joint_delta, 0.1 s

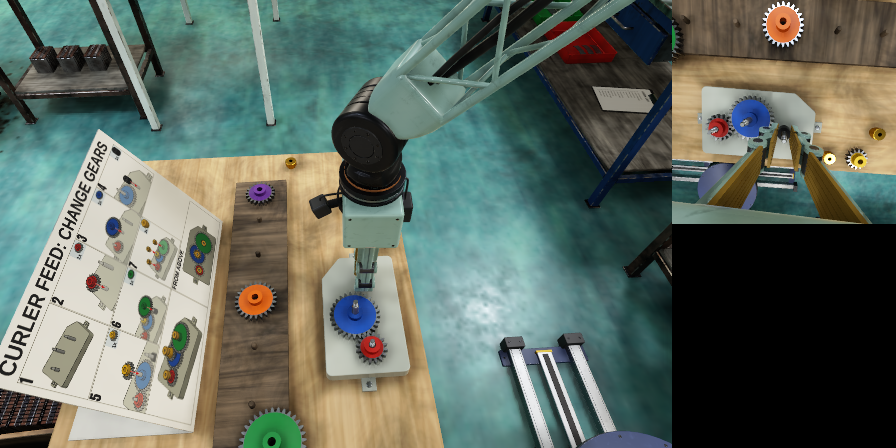R joints 30 46 97 0 37 -27, 737 -413 59, 0 0 -100, -6 -100 0, 23. Torso joints 155. Base. Camera 808 -12 719, -3 -62 -78, -100 6 -1

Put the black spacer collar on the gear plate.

R500500500500500500517
